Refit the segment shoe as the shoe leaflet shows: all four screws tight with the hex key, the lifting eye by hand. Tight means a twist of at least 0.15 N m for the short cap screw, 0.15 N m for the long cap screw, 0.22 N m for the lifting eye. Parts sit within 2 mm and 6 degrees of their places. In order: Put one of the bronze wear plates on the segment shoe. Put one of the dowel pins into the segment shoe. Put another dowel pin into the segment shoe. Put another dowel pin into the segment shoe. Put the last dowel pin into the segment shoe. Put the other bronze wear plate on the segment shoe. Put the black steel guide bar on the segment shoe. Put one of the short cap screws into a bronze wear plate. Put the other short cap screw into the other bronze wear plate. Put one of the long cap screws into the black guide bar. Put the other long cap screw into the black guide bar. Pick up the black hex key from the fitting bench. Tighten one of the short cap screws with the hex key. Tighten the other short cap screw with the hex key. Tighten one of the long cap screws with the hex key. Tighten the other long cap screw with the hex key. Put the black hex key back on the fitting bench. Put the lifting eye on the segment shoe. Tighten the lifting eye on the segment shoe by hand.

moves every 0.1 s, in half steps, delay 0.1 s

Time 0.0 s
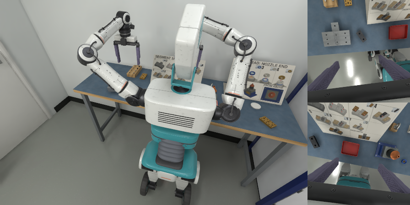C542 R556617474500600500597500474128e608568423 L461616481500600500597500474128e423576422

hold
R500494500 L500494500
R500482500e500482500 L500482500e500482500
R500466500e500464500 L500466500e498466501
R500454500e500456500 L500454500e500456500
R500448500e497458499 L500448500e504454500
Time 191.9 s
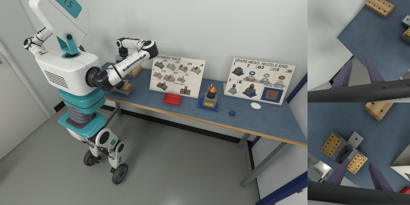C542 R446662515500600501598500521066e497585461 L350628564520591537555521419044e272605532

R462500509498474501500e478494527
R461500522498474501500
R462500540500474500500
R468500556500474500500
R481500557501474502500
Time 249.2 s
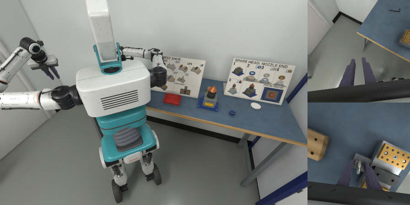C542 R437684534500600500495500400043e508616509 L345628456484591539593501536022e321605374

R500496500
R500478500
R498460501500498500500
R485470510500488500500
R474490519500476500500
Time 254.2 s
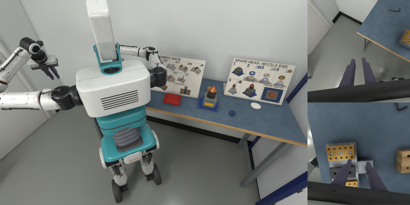C542 R428679530500600500549500587047e499613508 L345628455484591539593501536022e321605374

R535500515502470501500
R550500500502470501500
R560500488501470498500e562492501
R554500480499470498500
R534500477498470499500
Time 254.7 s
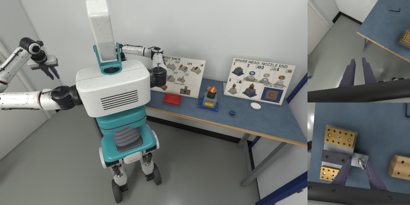C542 R438679531500600501521500598047e510613509 L345628456484591539593500536022e321605374

R520502475501470498500
R510502472501470498500
R500500471498468499500
R489500474498468499500
R472500481498468499500
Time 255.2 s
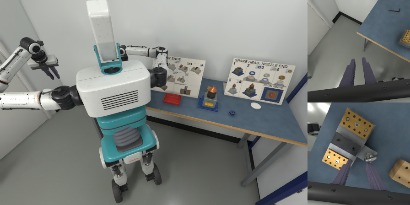C542 R444679525500600501492499600047e517613508 L345628456484591539593501536022e321605374

R457500490498468499500
R457500498500468500500
R472500509500470500500
R486500519499470502500
R492500527501468502500
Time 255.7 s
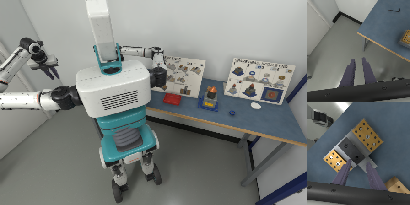C542 R436679523501600500463501593047e509613509 L345628455484591539593501536022e321605374

R499500533501468502500
R508500536502468501500e506490500
R526500533502470501500
R537500530502470501500
R529500521500470500500
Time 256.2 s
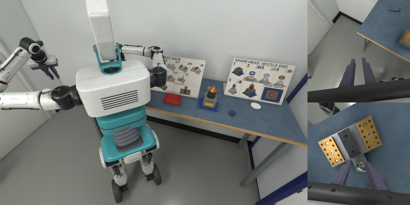C542 R437678530500600500436500577048e509612509 L345628455484591539593500536022e321605374

R511502512501472498500
R488514507501484498500
R475528507
R482534505
R493530502
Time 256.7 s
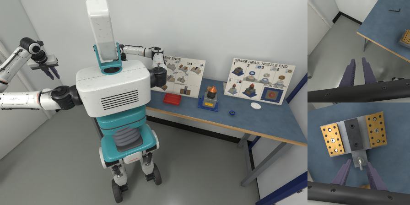C542 R439680534500600500423500564047e508614509 L345628456484591539593501536022e321605374

R500518500
R500506500
hold
hold
R500500500500498500460
R500500500500498500460
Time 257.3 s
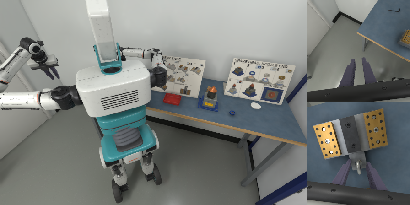C542 R437686534500600500423500564047e507616509 L345628456484591539593501536022e321605374

R500500500500500500460
hold
hold
R500500500500500500469
hold
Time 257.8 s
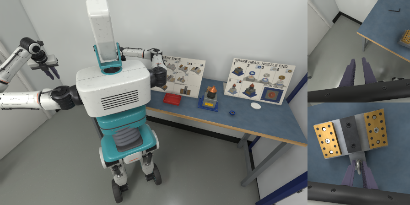C542 R437686534501600500423500563010e507616509 L345628456484591539593501536022e321605374

hold
hold
hold
R500500500500524500500
R500500500500568500500
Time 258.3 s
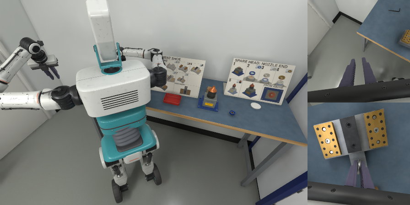C542 R437686534500600500424500565009e507616509 L345628456484591539593501536022e321605374

R500500500500598500500e500500500
R500500500500606500500
R500500500500606500500
R500500500500606500500e500500500
R500500500500584500500
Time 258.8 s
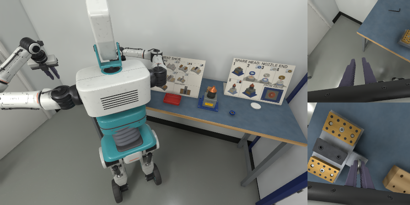C542 R437686534500600500506500600009e507617509 L345628456484591539593501536022e321605374

R500500500500542500500
hold
hold
R500500500500502500530
hold
hold
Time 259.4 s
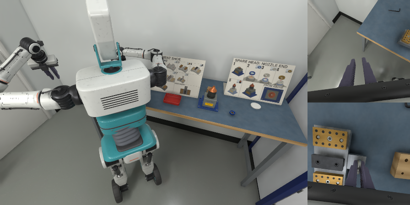C542 R437686535500600500532500595009e507617509 L345628456484591539593501536022e321605374

hold
hold
hold
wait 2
R500480500500500500540
R500458500500500500540
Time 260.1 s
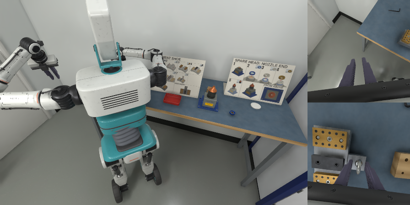C542 R437686534500600500533500594039e507617509 L345628456484591539593501536022e321605374

R500440500500500500540
R502434499502502501540
R518430495505512504540e532462499
R536432490509522505531
R556436487511526505500
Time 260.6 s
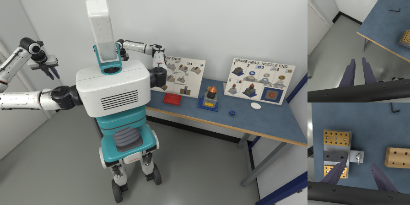C542 R440668534498600503539498592079e510609509 L345628456484591539593500536022e321605374

R568438482512528508500
R575444478510528507500
R578448477510528507500
R579450479510526509500
R579450479510526509500
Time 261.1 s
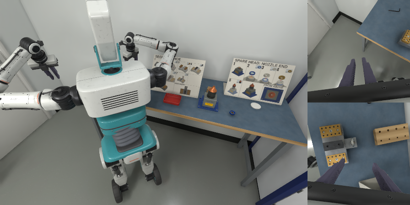C542 R459652528493598517562491578089e533603504 L345628456484591539593500536022e321605374

R580450477510528509500
R580452477507528510500e581488453
R580450477507526510500
R579450479509526511500
R577452479509526513500
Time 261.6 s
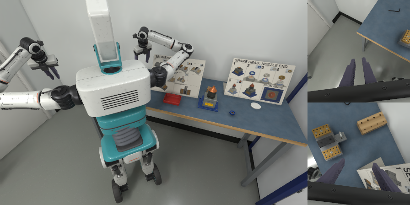C542 R481638522488595528580492559089e556600492 L345628456484591539593500536022e321605374

R575452480509526513500
R563460483506526514500
R547470489507524512500
R526484495504514507500
hold
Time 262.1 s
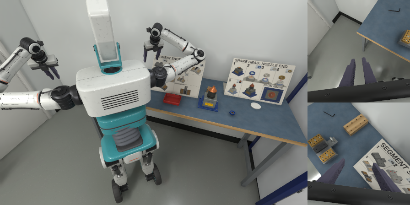C542 R497628518484590539592500538089e571603477 L345628456484591539593500536022e321605374

R500500500
hold
hold
hold
hold
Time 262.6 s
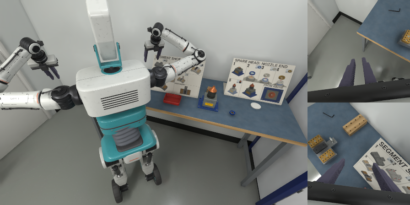C542 R498627518484591539593500538089e572603476 L345628456484591539593501536022e321605374

hold
hold
hold
hold
hold
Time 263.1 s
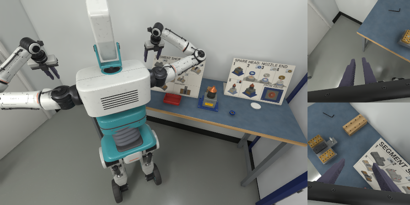C542 R498627518484591539593500538089e572603476 L345628456484591539593501536022e321605374

done
